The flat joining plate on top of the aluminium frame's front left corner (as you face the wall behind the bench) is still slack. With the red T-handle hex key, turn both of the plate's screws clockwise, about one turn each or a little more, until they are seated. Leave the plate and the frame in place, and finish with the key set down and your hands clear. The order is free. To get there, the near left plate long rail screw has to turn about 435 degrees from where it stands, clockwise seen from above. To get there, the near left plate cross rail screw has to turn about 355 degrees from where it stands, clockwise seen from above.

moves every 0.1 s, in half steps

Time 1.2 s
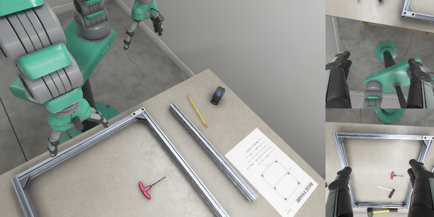C556 R458639320500600500575500566126t500425646i512574647m488574647e420554367 L495635419500600500425500434126t500575645i512426647m488426647e455554466

hold
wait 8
R503502498500498500500
R518512496500486500500t500506500i500494500m500494500
R537524491500472500500t500512500i500489500m500489500
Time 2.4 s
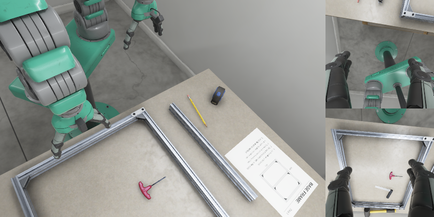C556 R461641319500600500570500571125t500428646i512570647m488570647e421555366 L495635419500600500425500434126t500575645i512426647m488426647e455554466

R556536484500456500500i500489500m500489500
R572544480500446500500t500510499i500490499m500490499
R582550478499438498500t500507500i500489500m500489500
R589556476499434498500t500506500i500489500m500489500
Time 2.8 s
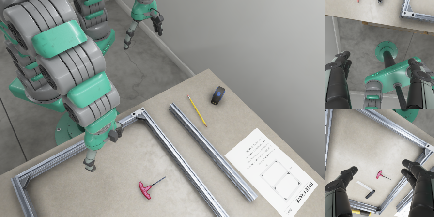C556 R476651315499600501536499593098t500441646i512556647m488556647e432561357 L495635419500600500425500434126t500575645i512426647m488426647e455554466

R590554475498432497500t500505500i500488500m500488500
R591556477498432497500t500506500i500489499m500489499
R590556478499432498500t500507500i500489494m500489494
R589556476497432499500t500508500i500488489m500488489
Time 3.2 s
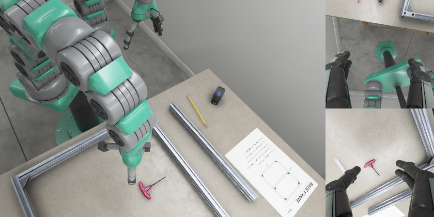C556 R496663310499600501486499599076t500448646i512541644m488541644e448571348 L495635419500600500425500434126t500575645i512426647m488426647e455554466

R589560476498430497500t500509499i500487485m500487485
R582566478498434497500t500509495i500489489m500489489
R566568481498454497500t500509492i500490494m500490494
R547572488497474499500t500509488i500490498m500490498
